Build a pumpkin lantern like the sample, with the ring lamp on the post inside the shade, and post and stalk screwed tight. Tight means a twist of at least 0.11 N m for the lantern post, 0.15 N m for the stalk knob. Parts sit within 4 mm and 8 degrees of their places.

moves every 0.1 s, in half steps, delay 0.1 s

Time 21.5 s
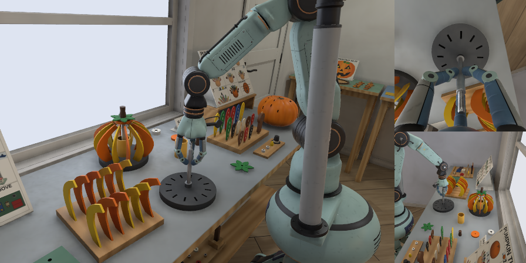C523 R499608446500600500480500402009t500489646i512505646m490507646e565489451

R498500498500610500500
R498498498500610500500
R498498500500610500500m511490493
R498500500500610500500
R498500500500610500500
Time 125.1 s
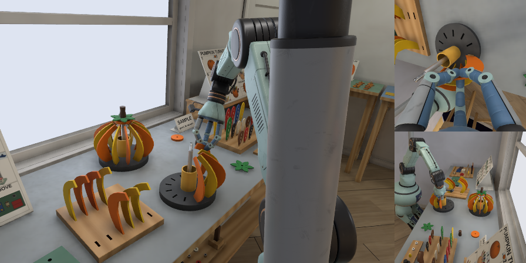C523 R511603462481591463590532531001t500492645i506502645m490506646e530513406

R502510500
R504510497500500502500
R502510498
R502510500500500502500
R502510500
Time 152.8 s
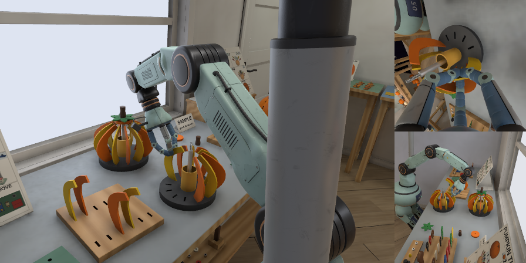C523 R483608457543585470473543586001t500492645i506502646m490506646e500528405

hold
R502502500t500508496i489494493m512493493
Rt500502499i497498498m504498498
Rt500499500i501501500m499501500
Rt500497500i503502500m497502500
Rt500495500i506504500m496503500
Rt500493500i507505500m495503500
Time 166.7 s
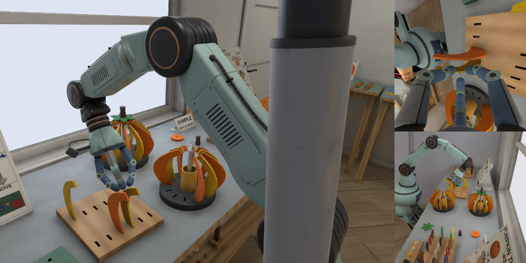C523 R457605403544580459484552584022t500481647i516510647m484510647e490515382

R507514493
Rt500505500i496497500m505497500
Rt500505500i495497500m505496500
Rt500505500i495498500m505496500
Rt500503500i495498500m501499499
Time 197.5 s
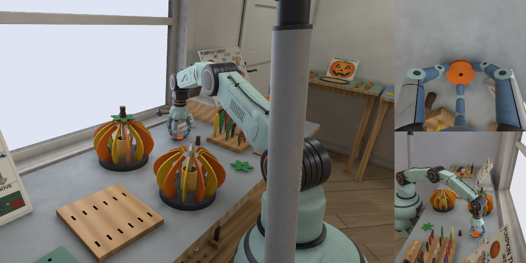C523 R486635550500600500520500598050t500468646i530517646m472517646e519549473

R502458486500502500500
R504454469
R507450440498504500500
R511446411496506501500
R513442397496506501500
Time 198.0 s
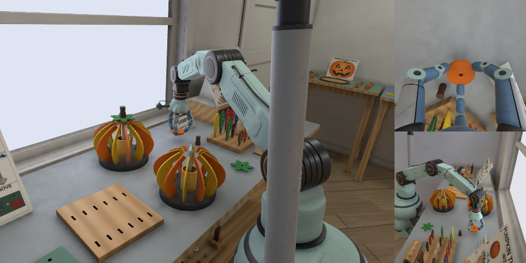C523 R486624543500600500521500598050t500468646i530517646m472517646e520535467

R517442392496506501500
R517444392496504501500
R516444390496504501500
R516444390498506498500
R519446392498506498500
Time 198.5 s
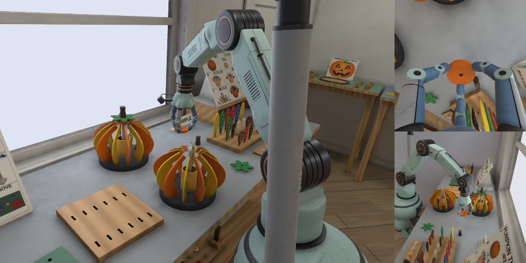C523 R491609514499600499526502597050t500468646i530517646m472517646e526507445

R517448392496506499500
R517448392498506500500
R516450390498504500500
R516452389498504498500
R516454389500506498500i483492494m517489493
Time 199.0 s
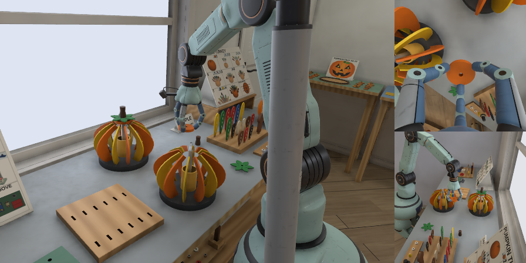C523 R495595484498600499531501595050t500468646i530517646m472517646e537491419

R514458389500506498500
R512466391500504498500
R512474399500504498500
R509486422
R504498445498504500500
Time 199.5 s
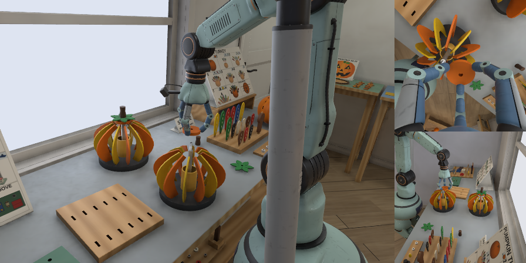C523 R499585455500600501535499594049t500468646i529517646m472516646e553484397

R500512472
R501520490
R500514498
hold
hold
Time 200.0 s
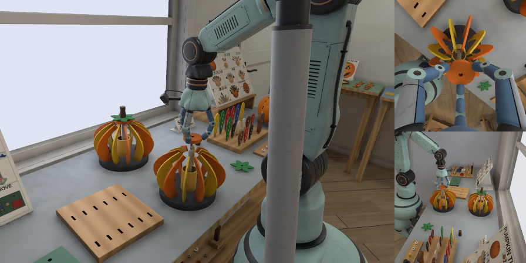C523 R500587447500600500537500593049t500468646i529517646m472516646e557484394

R500500500
R498504498
R497508494
R497508492500500498500
R497508494
R498510498
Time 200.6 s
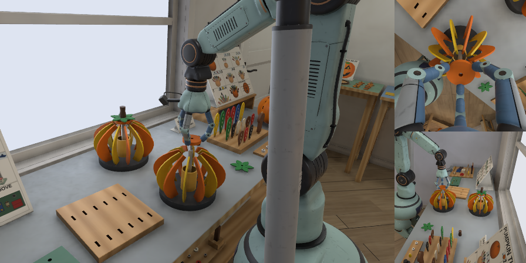C523 R500588446500600500537500593049t500468646i529517646m472516646e556484395

R500512500
R500510500
R500510500
R500512500
R500512500
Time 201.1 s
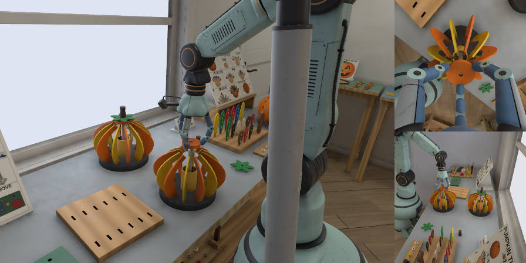C523 R499591446500600500537500593049t500468646i529517646m472516646e555484396

R500512500
R500510500
R500510500
R500512500
R500512500
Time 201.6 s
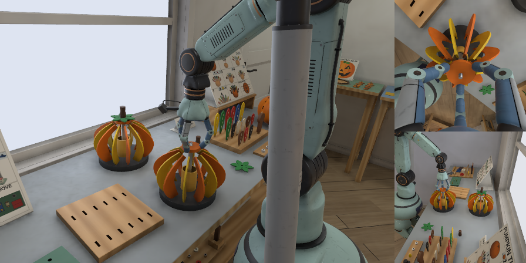C523 R499594446500600500537500593049t500468646i529517646m472516646e554484397

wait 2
R500500500
hold
Ri483493494
hold
Rt500511497i486494496m515491495
Rt500504499i494497499m506496498
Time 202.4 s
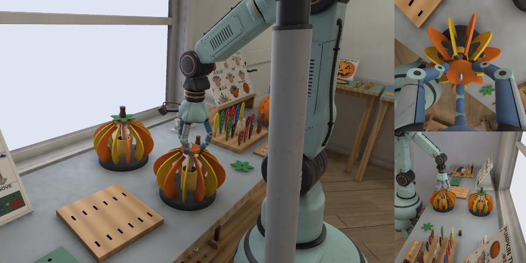C523 R499596446500600500537500593049t500468646i529517646m471516646e553485397

Rt500499500i501500500m500501500
Rt500497500i503501500m498501500
Rt500495500i504502500m496502500
Rt500492500i506504500m494504500
Ri504503500
Rt500496500i502501500m497502500
hold
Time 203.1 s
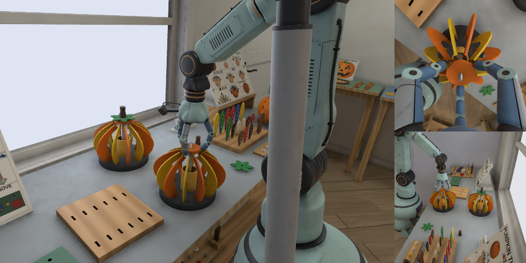C523 R499596446500600500537500593064t500460646i535520646m466520647e553485397

R500486500
R502470500t500496500i503502500m497502500
R516464510497498496500i504502500m496502500
R534468523493494493500
R555488545491490491500
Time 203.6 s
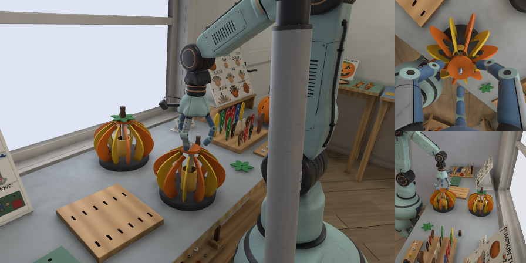C523 R501590446501600499536500593070t500456646i537521646m463522647e555484395

R576512564491488493500
R585532572495490495500
R588546574497490496500
R584554575500490500500
R579560573502492502500
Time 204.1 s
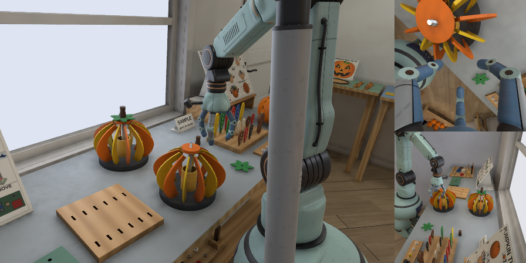C523 R521595462506600493527506596074t500455646i539522646m461523647e548485401

R577566572504492501500
R575570574507492503500
R569570573509494505500
R567572571509494505500
R558570562508494503500
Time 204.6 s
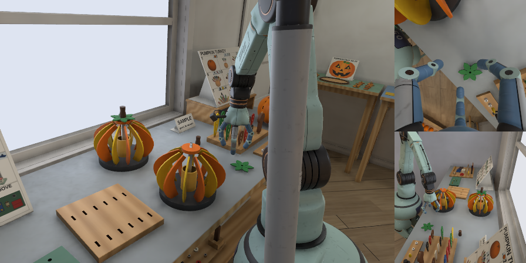C523 R541612482502600495520504598074t500455646i539522646m461523647e545490422

R546564552508496503500
R527550532
R512536514
R503520506
hold
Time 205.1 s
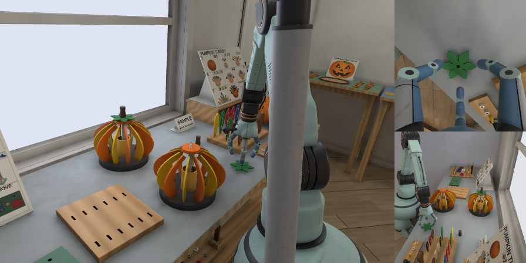C523 R552627494500600499517501599074t500455646i539522646m461523647e547497439

R500502500
hold
hold
R501512496
R507526491500502500500
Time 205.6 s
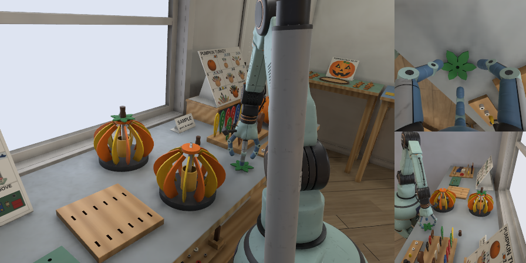C523 R552628494500600500517500599074t500455646i539522646m461523647e547498440

R505534493500504500500
R502534498t500503500i497499500m503498500
R500524498t500505500i496498500m504497500
Rm504497500
Rt500505500i496498500m505498500
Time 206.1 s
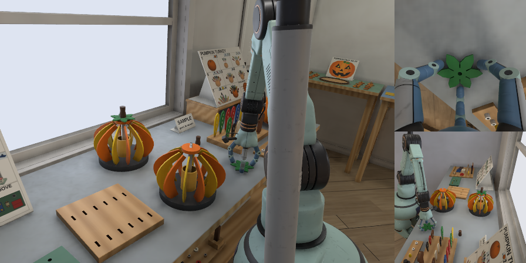C523 R553635493500600500519500598070t500457646i537522646m462522647e547501445

Rt500505500i496498500
R500502500t500505500i496498500m504498500
Rt500505500i496498500m504498500
Rt500505500i496498500m504498500
Rt500505500i496498500m501500500
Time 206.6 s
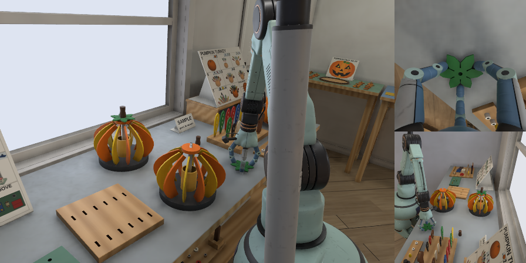C523 R553635493500600500519500598060t500465646i533519646m465520647e547501445

Rt500500501i499499500
Rt500504499i495496499m506496499
Rt500509497i488492497m513492497
Rt500514495i483489494m518490494
R500488500m514492495
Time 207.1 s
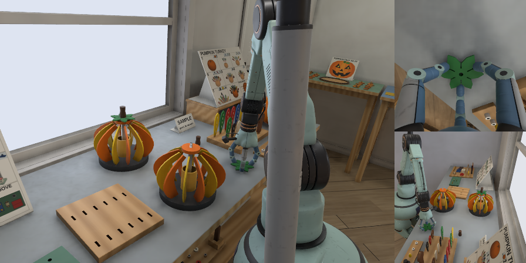C523 R553635493500600500519500598053t500468647i530518646m469518646e547501445

R500472498m512492496
R493464495t500508497i488493495m511493496
R482462490
R460452477500496500500
R438438465500494500500
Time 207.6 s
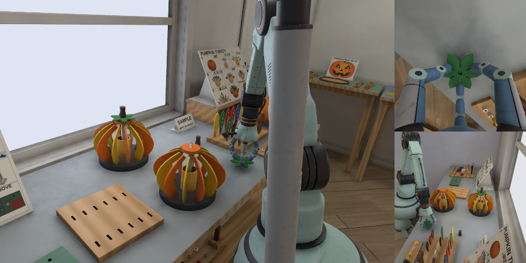C523 R551629492500600500519500598045t500472645i527515645m472516645e546497439

R427426454500494500500
R422422451498494502500
R424418450496492503500
R426418448496490503500
R427420442496488503500
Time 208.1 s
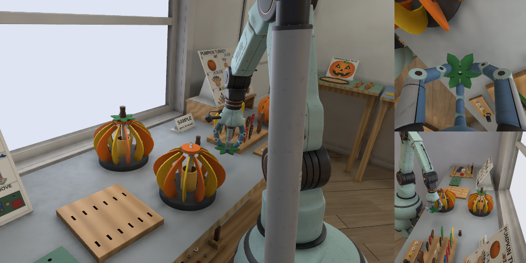C523 R532609480500600500513500599045t500472645i527515645m472516645e544488416

R428422436496488503500
R429426429496490501500
R429434426496490501500
R430448421498490500500
R436464420500492500500
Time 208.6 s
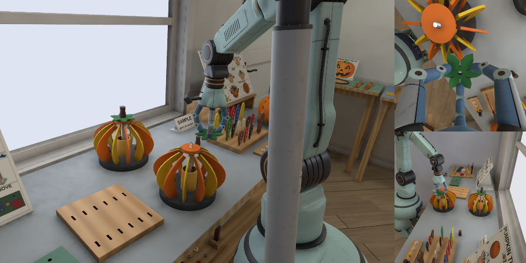C523 R512588462500600499502501600045t500472645i527515645m472516645e551485397

R446482431
R460498447500498500500
R478514471500498500500
R492522489
R498516498
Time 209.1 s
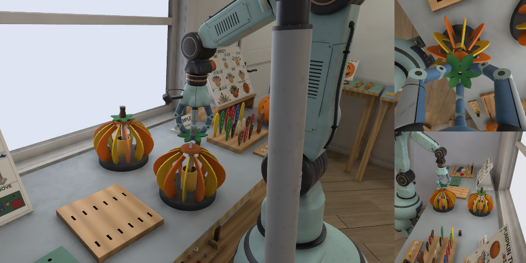C523 R500585446501600501498499600045t500472645i527515645m472516645e558484393

hold
hold
R500500500498500502500
R502504502493500509500
R503508504486500516500
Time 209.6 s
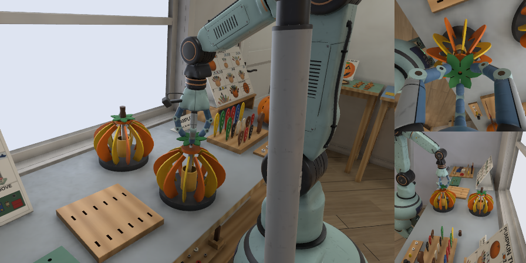C523 R500587446500600500498500600045t500472645i527515645m472516645e557484394

R503510504488500514500
R500512502
R500512500
R500510500
R500510500
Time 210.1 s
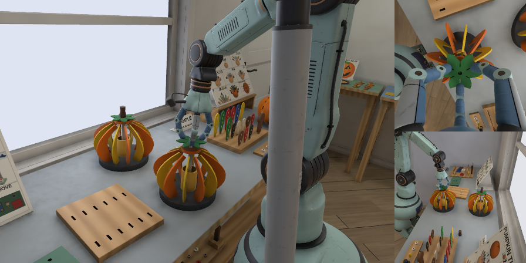C523 R500590446491599493498507600045t500472645i527515645m472516645e555484394

R500512500
R500512500
R500510500
R500506500
hold
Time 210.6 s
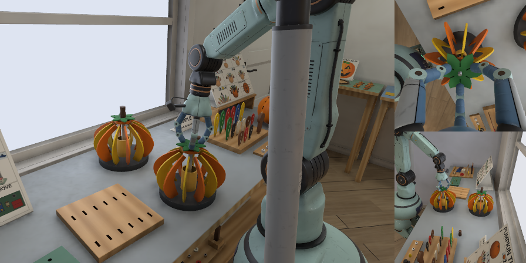C523 R500593446492599493498507600045t500472645i527515645m472516645e554484395

hold
Rt500507497i490494496m510495497
Rt500499500i497499499m503499500
Rt500490501i506504501m495503501
Rt500487502i509506502m493505502
Rt500487502i510507502m492505502
hold
Rt500498500i502501500m498501500
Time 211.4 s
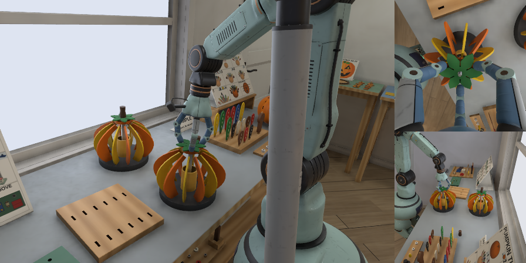C523 R500593446492599493498507600063t500460647i534519647m466519647e554484395

Rt500501500
R500492500
R500476500
R501470508498498498500t500512500i489494500m511494500
R505476520493496497500t500513500
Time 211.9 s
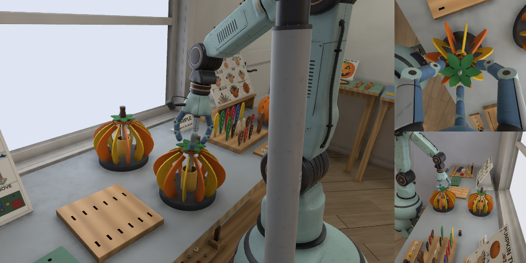C523 R500590446491599493498507600067t500459647i536521647m464520647e555484394

R507488547491488495500t500512500i489494500m511494500
R510498579487478494500t500505498i495497498m505497498
R511510602487468492500t500502500i497498500m503498500
R512524611491460493500
R512534611495454497500
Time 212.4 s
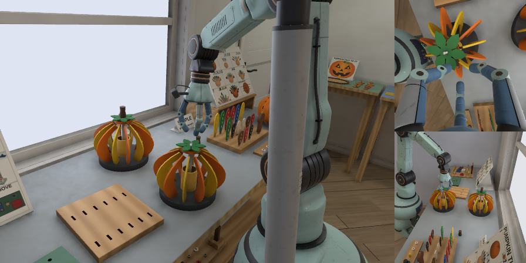C523 R502588462498598483482517597039t500473646i524514646m476514646e544486407

R512542609500450498500
R510548608504448501500
R507550606508448503500
R509552606511448504500
R507554604511450504500
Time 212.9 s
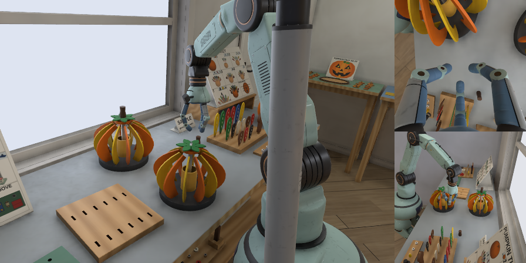C523 R505599492507598483441518579038t500473647i524514647m477513647e533497432

R507554604513452506500
R507552604513454508500
R509552606513456508500
R509550604512460510500
R507542590510470511500
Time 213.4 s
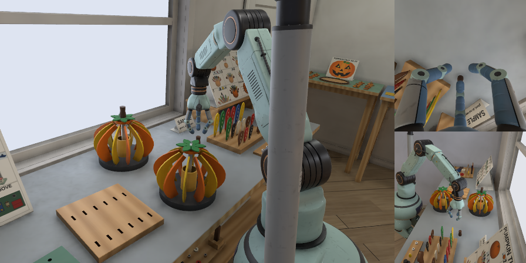C523 R508613521506600495412508547038t500473647i524514647m477513647e530511451

R507534574507478509500
R503526548505486505500
R501524524
R499518508502498502500
hold
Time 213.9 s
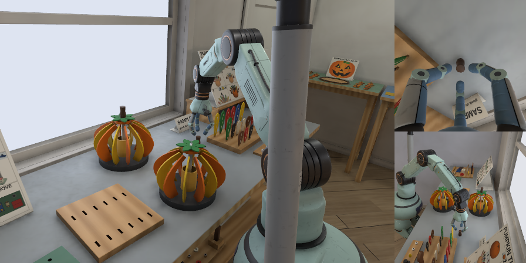C523 R509623538500600499405501530038t500473647i524514647m477513647e530522463

hold
hold
R498516498
R498532498
R498536498
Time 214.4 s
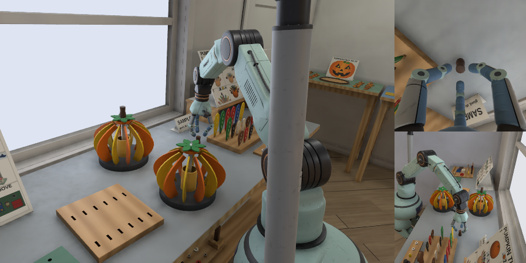C523 R509625538500600500404500530038t500473647i524514647m477513647e530523463

R500530500t500506500i495497500m505497500
R502516498
Rt500506500i495497500
R500500500t500506500i495497500m505497500
Rt500506500i495497500m505497500
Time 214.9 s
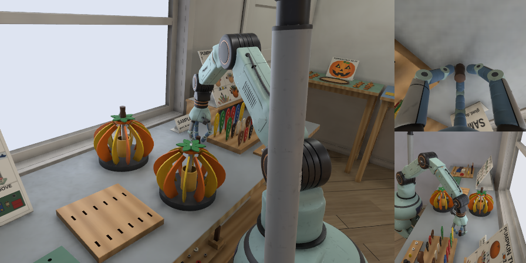C523 R509631537500600500404500530028t500479647i519511647m481511647e530525465

Rt500506500i495497500m505497500
Rt500506500i494497500m505497500
Ri494497499m505497499
Rt500504498i495497497m505497497
Rt500509495i489493493m511494493
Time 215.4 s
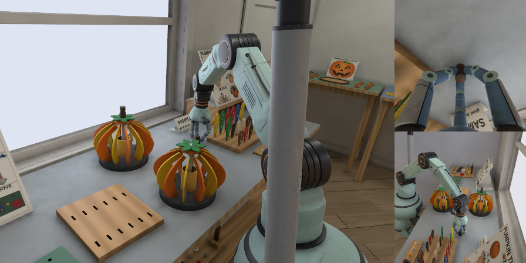C523 R509631538500600500404500530016t500485648i514508648m486508648e530525465

Rt500514492i483490489m517491489
Rm517491490
R500498500
R500484500
R500470498
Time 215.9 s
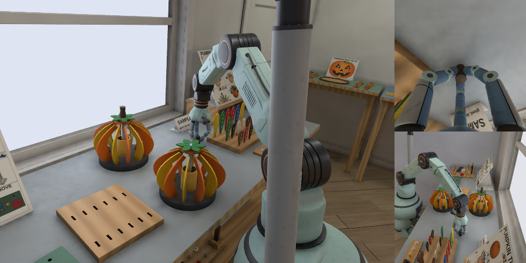C523 R509631538500600500404500530014t500486647i513508647m487508646e530525465

R499468492502494500500
R497470478502486500500
R491464453500468500500
R486456429500448500500
R483450413502434502500
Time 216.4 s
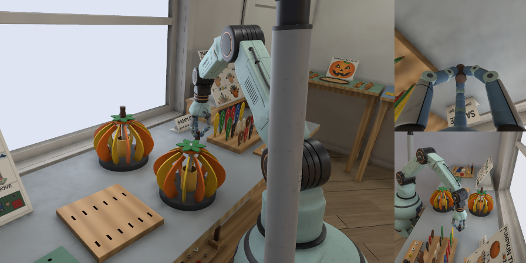C523 R508622532500600501401500517014t500486647i513508647m487508646e530517459

R482444402500424502500
R484442401500424500500
R484442403500422500500
R486440403498420500500
R488440403498420500500
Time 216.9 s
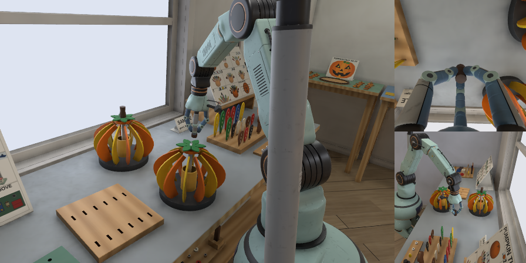C523 R504607507498600502413499450014t500486647i513508647m487508646e533499437

R488438403498420502500
R488438401498420500500
R490442400500420500500
R492446400500420500500
R493448396498420500500
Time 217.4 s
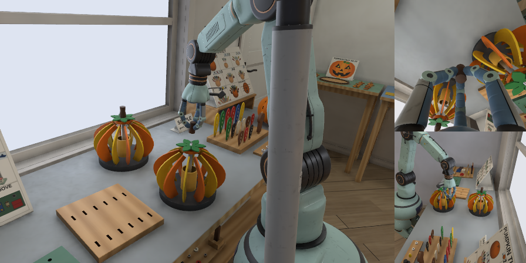C523 R500591480497600501471500404014t500486647i513508647m487508646e541488413

R495454396498422498500
R497464399499428496500m515490491
R499476409499436496500
R500490427500452498500
R499504452500470498500
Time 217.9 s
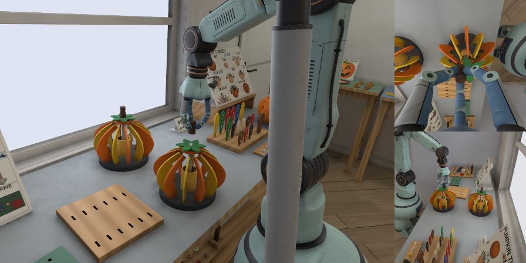C523 R500581452499600500539501408014t500486647i513508647m487508646e556484394

R499514476498484498500
R499518492
R500514500
R500504500500500500500
R500500500
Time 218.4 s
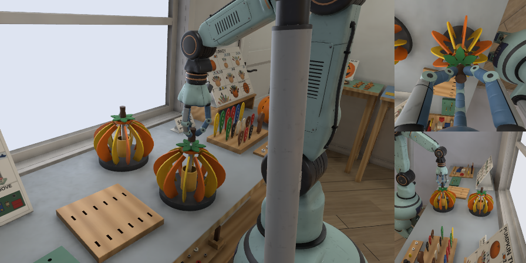C523 R500583446500600500552500415014t500486647i513508647m487507646e558484393

hold
hold
R498504500502500498500
R498508500503500495500
R498508500503500495500
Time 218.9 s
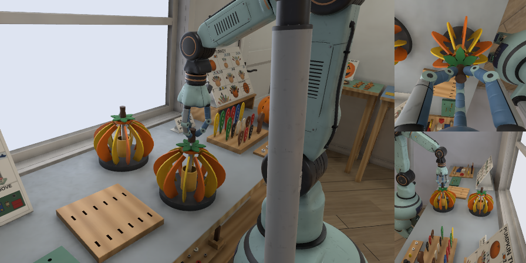C523 R499584446501600501552500415014t500486647i513508647m487507646e558484393

hold
R500504500
R500504500
R500504500
R500504500
